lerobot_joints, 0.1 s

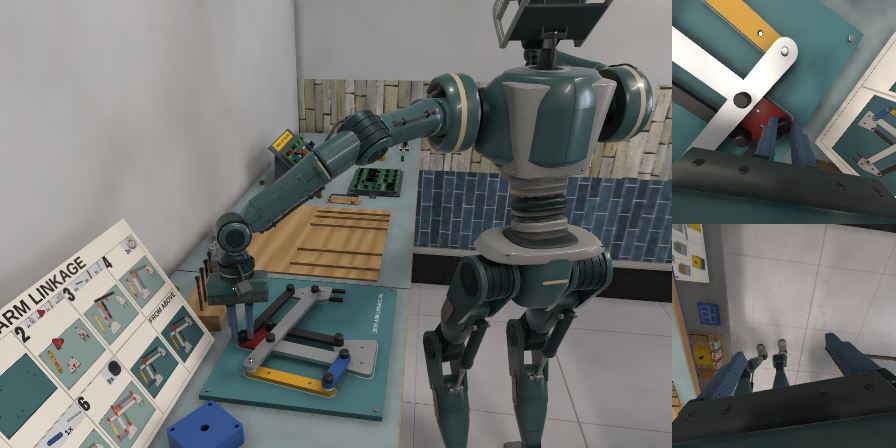R joints 89 43 -76 80 -93 103 -143, 537 -265 241, 0 0 -100, 0 -100 0, 110. L joints 83 134 -136 48 -53 58 -101, -235 720 42, -9 0 -100, 7 100 0, 18. Torso joints 427. Base. Camera -1077 673 652, 90 -15 -42, -17 -99 -1
{"right_j1.pos": 88.8, "right_j2.pos": 42.6, "right_j3.pos": -75.7, "right_j4.pos": 79.9, "right_j5.pos": -93.3, "right_j6.pos": 103.1, "right_j7.pos": -143.2, "right_grip.pos": 100, "left_j1.pos": 82.8, "left_j2.pos": 133.7, "left_j3.pos": -136.0, "left_j4.pos": 48.0, "left_j5.pos": -52.6, "left_j6.pos": 57.7, "left_j7.pos": -101.3, "left_grip.pos": 17, "t1.pos": 426.8, "forward.pos": 0.0, "left.pos": 0.0, "turn_left.pos": 0.0}

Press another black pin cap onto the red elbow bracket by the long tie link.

{"right_j1.pos": 88.8, "right_j2.pos": 42.6, "right_j3.pos": -75.7, "right_j4.pos": 80.0, "right_j5.pos": -93.3, "right_j6.pos": 103.1, "right_j7.pos": -143.2, "right_grip.pos": 100, "left_j1.pos": 83.0, "left_j2.pos": 133.6, "left_j3.pos": -136.0, "left_j4.pos": 47.5, "left_j5.pos": -52.4, "left_j6.pos": 58.3, "left_j7.pos": -101.5, "left_grip.pos": 29, "t1.pos": 426.8, "forward.pos": 0.0, "left.pos": 0.0, "turn_left.pos": 0.0}
